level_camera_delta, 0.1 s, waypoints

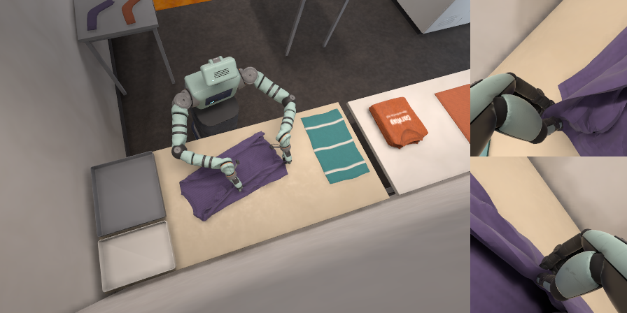R 57 1382 301, 6 99 -9, 55 -11 -83, 0, tips 13 38 101, 18 47 105, 4 46 104. L 359 1375 471, 0 100 0, -54 0 84, 0, tips 14 -36 103, 18 -47 105, 3 -44 103. Base. Camera 1430, 2 94 34, 100 -3 0

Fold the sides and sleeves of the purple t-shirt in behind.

R498487503507500505500t505525485i498477488m500491496 L498481510504499503501t504470482i498523488m501506497 B499500501
